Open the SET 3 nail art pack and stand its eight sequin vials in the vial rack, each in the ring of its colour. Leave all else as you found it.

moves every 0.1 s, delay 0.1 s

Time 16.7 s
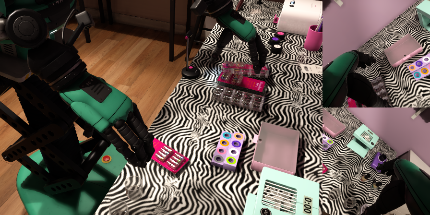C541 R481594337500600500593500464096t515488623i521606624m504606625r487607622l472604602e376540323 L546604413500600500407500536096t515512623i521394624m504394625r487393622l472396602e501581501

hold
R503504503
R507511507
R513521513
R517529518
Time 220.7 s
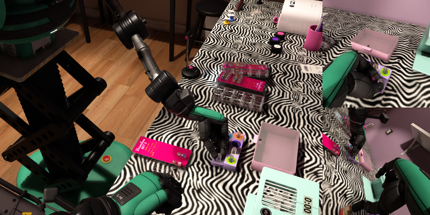C541 R503625324556582512553453571039t515509625i515584626m506543574r490540566l478540560e402547320 L536644374523582447408500461000t515465625i516442626m506456568r490459560l478460555e474610471

Lt501503500i500497500
Lt500503500i499496500m500500502r500500502l500500502
Ll501501502
Lm500500502r500500502l501501503
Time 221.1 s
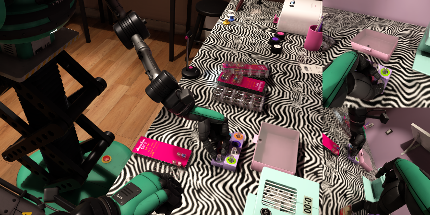C541 R503625324556582512553453571039t515509625i515584626m506543574r490540566l478540560e402547320 L536644374523582447408500461006t515468625i515439626m506456569r490459562l478460556e474610471

Lm500500502r500500502
Lm500500502r500500502l500500502
Lm500500502r500500502
Li500501500m500500502
Li500501499r500501501
Lm500500502r500501501
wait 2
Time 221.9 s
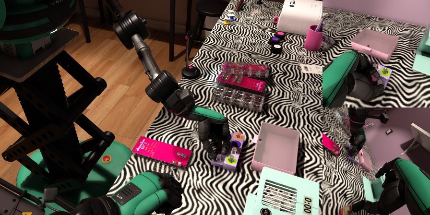C541 R503625324556582512553453571039t515509625i515584626m506543574r490540566l478540560e402547320 L536644374523582447408500461006t515469625i515439625m507456574r490460566l478461559e474610471

L499497500
L499494500
L499491500
L500489500
L500487500502502498500
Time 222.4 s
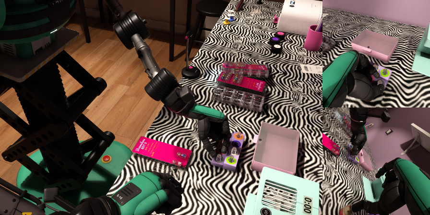C541 R503625324556582512553453571039t515509625i515584626m506543574r490540566l478540560e402547320 L535642374523582447408501461007t515469625i515439625m507456574r490460566l478461559e475609471

L499486500504505496500e508496503
L498489500507509494500
L498493500509511492500
L497496500509512490500
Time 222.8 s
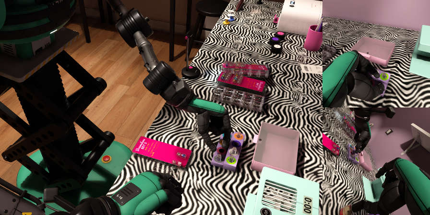C541 R503625324556582512553453571039t515509625i515584626m506543574r490540566l478540560e402547320 L535637374523584450406507468007t515469625i515439625m507456574r490460566l478461559e477608472

L496497500509512490500
L494498500510512490500
L493498500510512490500
L494498500510512490500
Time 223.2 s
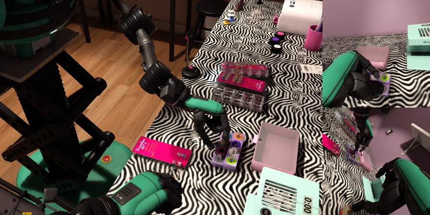C541 R503625324556582512553453571039t515509625i515584626m506543574r490540566l478540560e402547320 L533636374528587459404526490007t515469625i515439625m507456574r490460566l478461559e480607476

L493498500509512491500
L492498500509512491500
L492498500510513490500e509494509
L492499500510513490500
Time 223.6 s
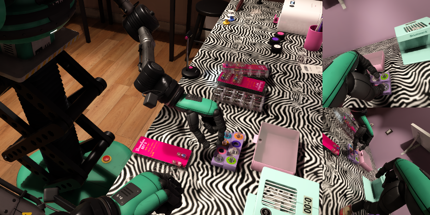C541 R503625324556582512553453571039t515509625i515584626m506543574r490540566l478540560e402547320 L530635374534588466409539511007t515469625i515439625m507456574r490460566l478461559e483606479

L491499501510512491500
L491500501509512491500
L490500500509512491500
L490500501510512490500
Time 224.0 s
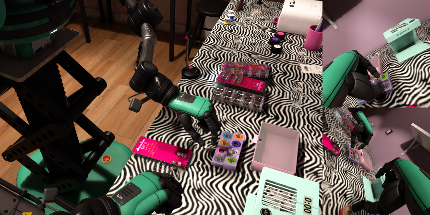C541 R503625324556582512553453571039t515509625i515584626m506543574r490540566l478540560e402547320 L527635375539588472417547531007t515469625i515439625m507456574r490460566l478461559e485605482

L490500501510512490500
L490501501510512491500
L489501501509513491500e509492507
L489501501509513491500
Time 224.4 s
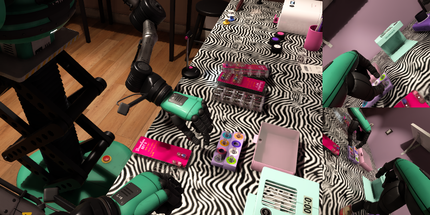C541 R503625324556582512553453571039t515509625i515584626m506543574r490540566l478540560e402547320 L523635375548585478434552554007t515469625i515439625m507456574r490460566l478461559e488602486

L490502502510512490500
L490502501510512490500
L490502501509512491500
L491503501509512491500
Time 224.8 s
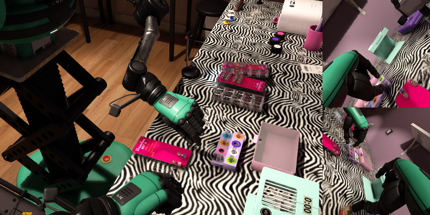C541 R503625324556582512553453571039t515509625i515584626m506543574r490540566l478540560e402547320 L519636376556580480453551572007t515469625i515439625m507456574r490460566l478461559e491599488

L491503501510512491500
L492503502510512490500
L492504502510512490500e509489503
L493503502510512491500
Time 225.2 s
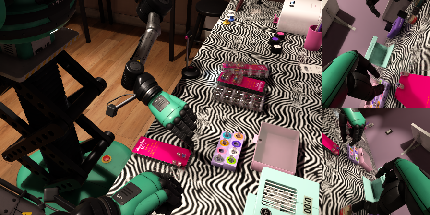C541 R503625324556582512553453571039t515509625i515584626m506543574r490540566l478540560e402547320 L515637376564575481473544586007t515469625i515439625m507456574r490460566l478461559e494596490

L493503501510513491500
L494504501509513491500
L494504502509512491500
L494504501510512491500
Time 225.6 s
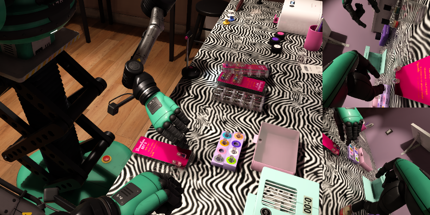C541 R503625324556582512553453571039t515509625i515584626m506543574r490540566l478540560e402547320 L513639377570568479495533594007t515469625i515439625m507456574r490460566l478461559e496592491

L494505501510512490500
L496505501510512490500
L497505501510512491500e507485497
L498505501510512491500
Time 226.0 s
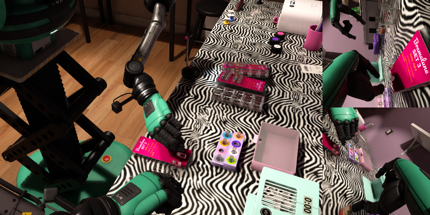C541 R503625324556582512553453571039t515509625i515584626m506543574r490540566l478540560e402547320 L511641377575561476516518597007t515469625i515439625m507456574r490460566l478461559e499587490

L498506501509512491500
L499506501508510492500
L500506500506508494500
L500506500504505497500
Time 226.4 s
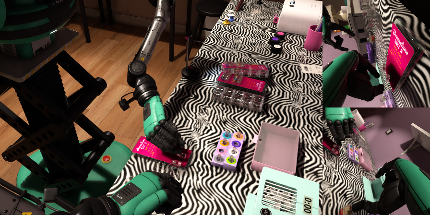C541 R503625324556582512553453571039t515509625i515584626m506543574r490540566l478540560e402547320 L511643377579555472532503595007t515469625i515439625m507456574r490460566l478461559e501582489

L499507500
hold
hold
hold
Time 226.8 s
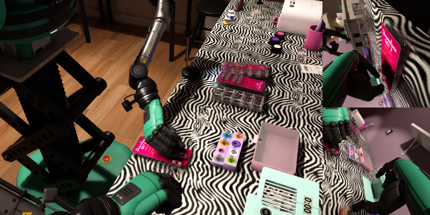C541 R503625324556582512553453571039t515509625i515584626m506543574r490540566l478540560e402547320 L510645377578554470535500594007t515469625i515439625m507456574r490460566l478461559e501583488

hold
L500502500
L501504500
L500504501
L500502502
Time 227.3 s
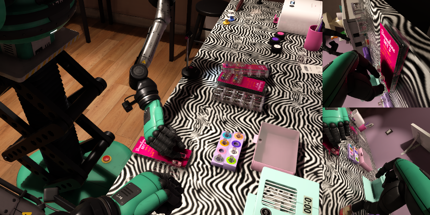C541 R503625324556582512553453571039t515509625i515584626m506543574r490540566l478540560e402547320 L511646377579554471535500594007t515469625i515439625m507456574r490460566l478461559e500583488

L501501502
L501501502
L501501503
L501500503
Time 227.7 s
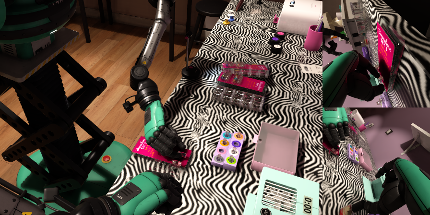C541 R503625324556582512553453571039t515509625i515584626m506543574r490540566l478540560e402547320 L511647377578555471535500594007t515469625i515439625m507456574r490460566l478461559e500584489

L501500502
L500501500
hold
L499501500
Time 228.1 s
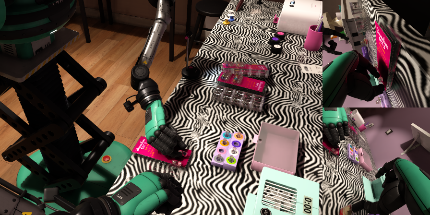C541 R503625324556582512553453571039t515509625i515584626m506543574r490540566l478540560e402547320 L511647378578555471535500594007t515469625i515439625m507456574r490460566l478461559e500584490

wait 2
L500500500
hold
Lt500496499i500502500
Lt500494500i500504501
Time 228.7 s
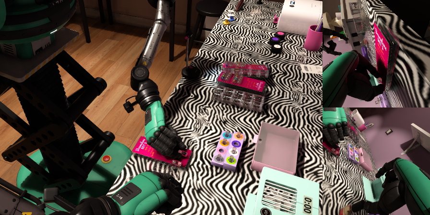C541 R503625324556582512553453571039t515509625i515584626m506543574r490540566l478540560e402547320 L511648378578555471535500594006t515468625i515439625m507456574r490460566l478461559e500584490

hold
Lt500496500i501506500
Li501505498
Lt501495498i501507497m500500497r500500498l501500499
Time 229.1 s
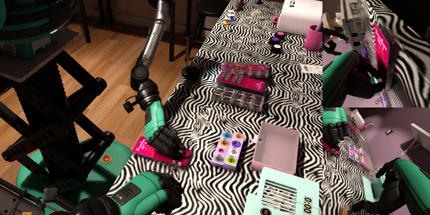C541 R503625324556582512553453571039t515509625i515584626m506543574r490540566l478540560e402547320 L511648378578554470535500594001t515465625i516442626m507456574r490460566l478461559e500584490

Li501505498r500500497l501499497
Lt501492498i501507499m500500497
Lm500500497r500500497l500500498
Lm500500497l500499498
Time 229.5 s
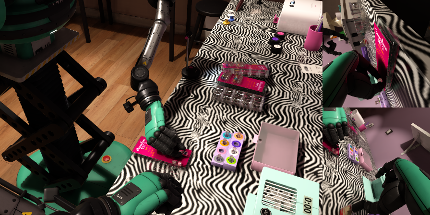C541 R503625324556582512553453571039t515509625i515584626m506543574r490540566l478540560e402547320 L511648378578554470535500594000t515464625i516442626m507456571r490460563l479460556e500584490

Li501508497m500500497r500499498
Lr500499498
L500499500m500500498l500500499
L500498500e502496498
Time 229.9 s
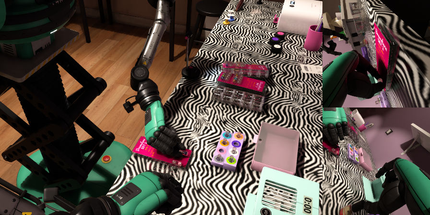C541 R503625324556582512553453571039t515509625i515584626m506543574r490540566l478540560e402547320 L511648378578555470535500594000t515464625i516443626m507456568r490459560l479459555e500584490

L500496500r500499499
L500494500t501492497
L500492500
L500491500m500500499r500500499l501500499
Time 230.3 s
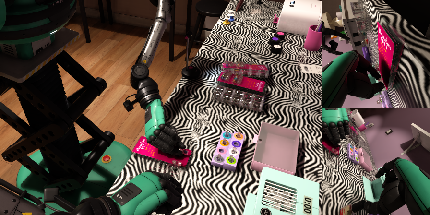C541 R503625324556582512553453571039t515509625i515584626m506543574r490540566l478540560e402547320 L511645378578555470535500594000t515464624i516443626m507456567r490458559l478460554e501582489

L500494500i501508498
hold
Lt500492498
hold
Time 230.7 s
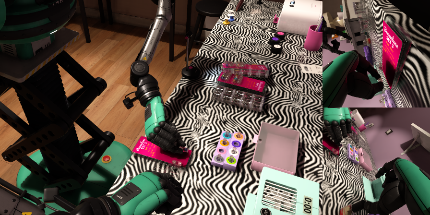C541 R503625324556582512553453571039t515509625i515584626m506543574r490540566l478540560e402547320 L511644378578555470535500594000t515463624i516443626m507456566r490458559l479460553e501581490

L500499500
L501496500498497502500
L502493500496494505500
L503493500494491508500
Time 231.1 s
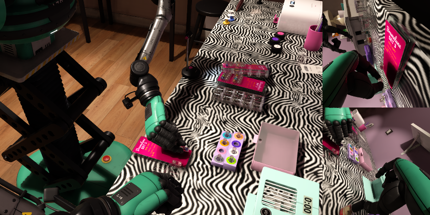C541 R503625324556582512553453571039t515509625i515584626m506543574r490540566l478540560e402547320 L511643378578556472533502595000t515463625i516443626m507456566r490458559l479460553e501581490

L505493500492489511500
L507493501491488512500
L509494501491488511500
L509495501492487511500e497506503
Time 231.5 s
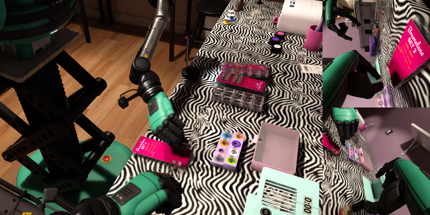C541 R503625324556582512553453571039t515509625i515584626m506543574r490540566l478540560e402547320 L514640379572565477513519597000t515463625i516443626m507456566r490458559l479460553e500586492

L511494501492487511500
L511494501491488512500
L512495502491488511500
L513495503491487511500
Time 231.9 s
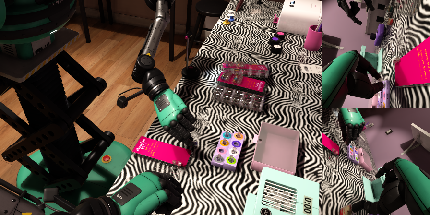C541 R503625324556582512553453571039t515509625i515584626m506543574r490540566l478540560e402547320 L518639379565573481494531595000t515463625i516443626m507456566r490458559l479460553e499588493

L514494503491487511500
L515495502492487511500
L516495502492488511500
L515496502491488512500e498503501
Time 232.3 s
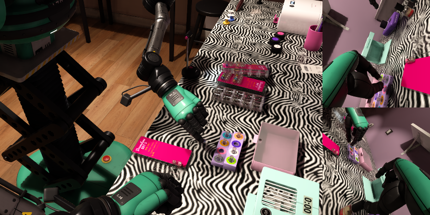C541 R503625324556582512553453571039t515509625i515584626m506543574r490540566l478540560e402547320 L524637380556581482471539587000t515463625i516443626m507456566r490458559l479460553e497591494

L516496503491488512500
L516497503491487511500
L516497503492487511500
L516497503492488511500
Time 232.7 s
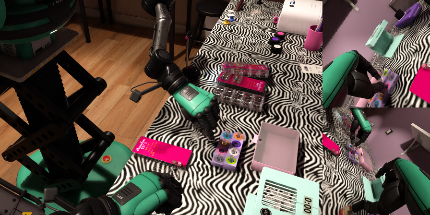C541 R503625324556582512553453571039t515509625i515584626m506543574r490540566l478540560e402547320 L530636382545587480449543574000t515463625i516443626m507456566r490458559l479460553e496593495

L516497503491488511500
L516497503491487512500
L516497503492487512500
L515499503492488511500e499501497
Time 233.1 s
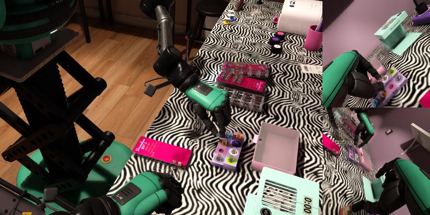C541 R503625324556582512553453571039t515509625i515584626m506543574r490540566l478540560e402547320 L537635383532591475427540555000t515463624i516443626m507456566r490458559l479460553e494595494

L515500503491488511500
L514499503491487511500
L513499503492487511500
L512500502492488511500
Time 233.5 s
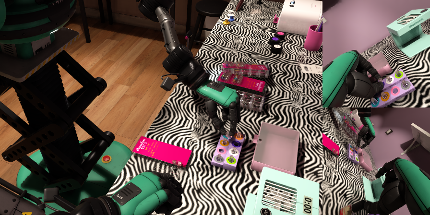C541 R503625324556582512553453571039t515509625i515584626m506543574r490540566l478540560e402547320 L543635384522592468413533536000t515463624i516443626m507456566r490458559l479460553e493596492

L512501502491488512500
L510501503491487512500
L509500503492487511500
L508501502492488511500
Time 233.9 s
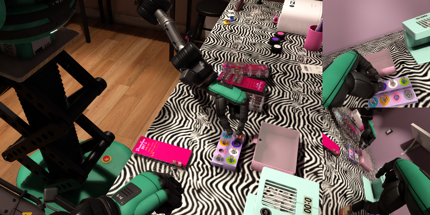C541 R503625324556582512553453571039t515509625i515584626m506543574r490540566l478540560e402547320 L547636385513590460403521515000t515463624i516443626m507456566r490458559l479460553e492598490

L507502502491488511500e498502496
L505503502491487512500
L503502502492488511500
L501502501493490510500
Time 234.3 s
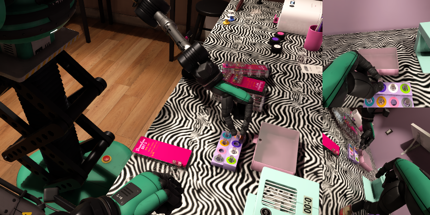C541 R503625324556582512553453571039t515509625i515584626m506543574r490540566l478540560e402546320 L549636385507587451400507498000t515463624i516443626m507456566r490458559l479460553e491599489

L500503501495492508500
L500503501497495504500
L499504501
L499505500
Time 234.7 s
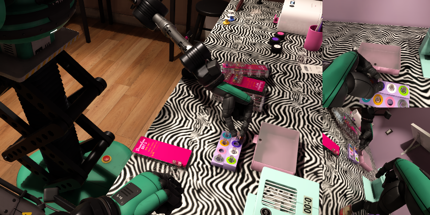C541 R503625324556582512553453571039t515509625i515584626m506543574r490540566l478540560e402547320 L549638385505584446401497488000t515463624i516443626m507456566r490458559l479460553e489601488

L499506500
L500505500
L500504500
hold
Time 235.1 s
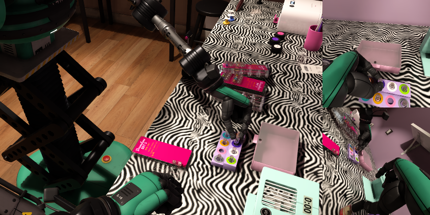C541 R503625324556582512553453571039t515509625i515584626m506543574r490540566l478540560e402547320 L549640385505584446401498488000t515463624i516443626m507456566r490458559l479460553e489602488

hold
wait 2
L501500500
hold
L501501499
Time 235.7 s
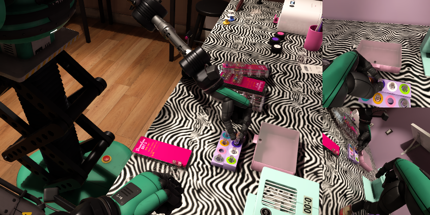C541 R503625324556582512553453571039t515509625i515584626m506543574r490540566l478540560e402547320 L549641385505584446401498488000t515463624i516443626m507456566r490458559l479460553e488602487

hold
hold
L500500500
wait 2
L499500501
L499501501
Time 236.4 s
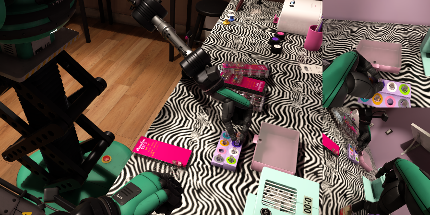C541 R503625324556582512553453571039t515509625i515584626m506543574r490540566l478540560e402547320 L549641385505584446401498488000t515463624i516443626m507456566r490458559l479460553e488602487

L500502501
L500502500
L500503500
L499503500
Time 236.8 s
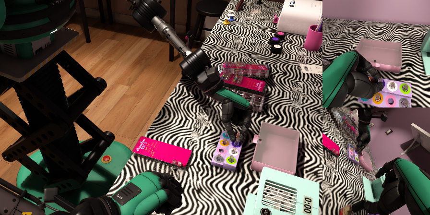C541 R503625324556582512553453571039t515509625i515584626m506543574r490540566l478540560e402547320 L549642385505584446401498488000t515463624i516443626m507456566r490458559l479460553e488602487

hold
hold
hold
Lt500496499i501505499
Lt501500500i500501500
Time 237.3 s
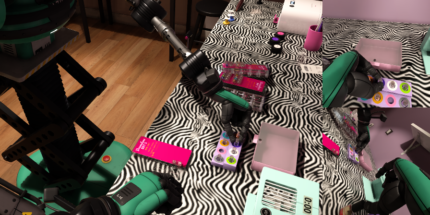C541 R503625324556582512553453571039t515509625i515584626m506543574r490540566l478540560e402547320 L549643385505584446401498488000t515463624i516443626m507456566r490458559l479460553e488603487

Lt500501500i500499500
Lt500502500i500498500
Lt500502500
Lt500503500i500497500
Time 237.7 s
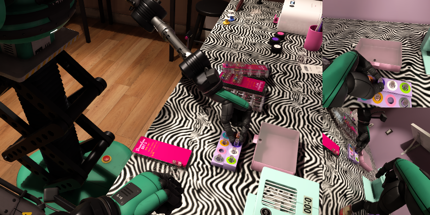C541 R503625324556582512553453571039t515509625i515584626m506543574r490540566l478540560e402547320 L549643385505584446401498488002t515465625i516441627m507456566r490458559l479460553e488603487

Lt500503500i499496499m500500502r500500502l500500502
Li499497499m500499504r500502503l500501504
Lr500502504
Lm500500502r500502503l500501504
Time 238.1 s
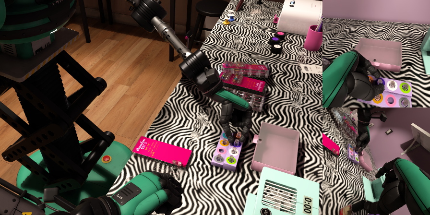C541 R503625324556582512553453571039t515509625i515584626m506543574r490540566l478540560e402547320 L549643385505584446401498488007t515468625i515438626m507455569r490460561l479460556e488603487

Li500501500m499500502r500500502l500500502
Lm499500502r500500502l500500502
Lm500500502
Lm500500502r500500502
Lr500499501
L500498500r500499501
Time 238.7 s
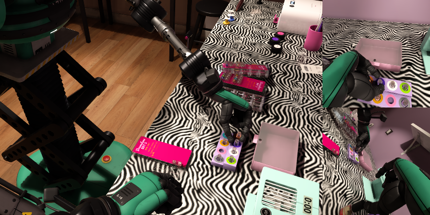C541 R503625324556582512553453571039t515509625i515584626m506543574r490540566l478540560e402547320 L549643385505584446401498488007t515468625i515438626m506455572r490461565l478461559e488603487

L500496500m500501501
L500493500
L500490501m500501501
L500487500501501499500
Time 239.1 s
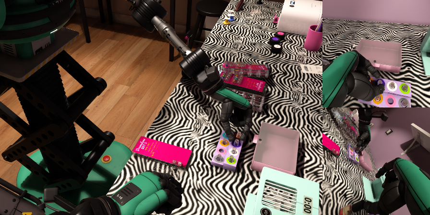C541 R503625324556582512553453571039t515509625i515584626m506543574r490540566l478540560e402547320 L549640385505584446401498488006t515468625i515438626m506456574r490460566l478461559e488602487

L499485499502504497500
L497487498504507494500e507493504
L495492498507510490500
L494496498508511488500
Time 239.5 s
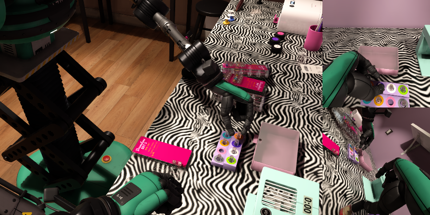C541 R503625324556582512553453571039t515509625i515584626m506543574r490540566l478540560e402547320 L548635385507587451400507497006t515468625i515438626m506456574r490460566l478461559e491600489

L491497497508512488500
L490497497508512488500
L488497496508512489500
L487498496508512489500
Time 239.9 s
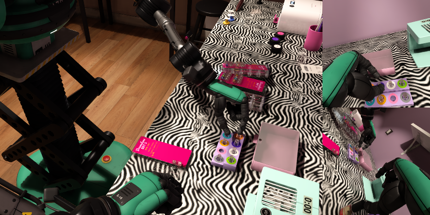C541 R503625324556582512553453571039t515509625i515584626m506543574r490540566l478540560e402547320 L544634384515590460404523516006t515468625i515438626m506456574r490460566l478461559e492599490

L486498495508513488500
L485499495508512488500
L484499495508512488500
L484500495508512488500e504495502
